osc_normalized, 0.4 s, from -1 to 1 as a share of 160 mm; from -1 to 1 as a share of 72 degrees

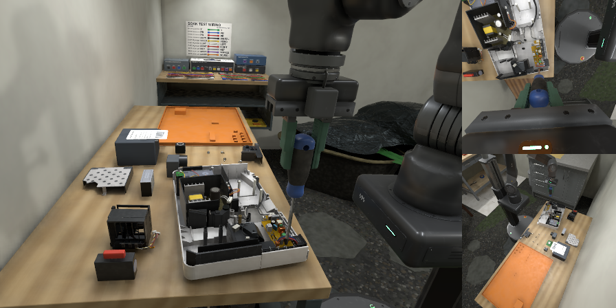R 433 151 205, 0 0 -100, -100 -9 0, 32. Camera 566 523 379, -7 -91 -41, -100 6 5

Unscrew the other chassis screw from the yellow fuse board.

[-0.003, -0.001, -0.041, 0.000, 0.000, 0.000, 0.59]
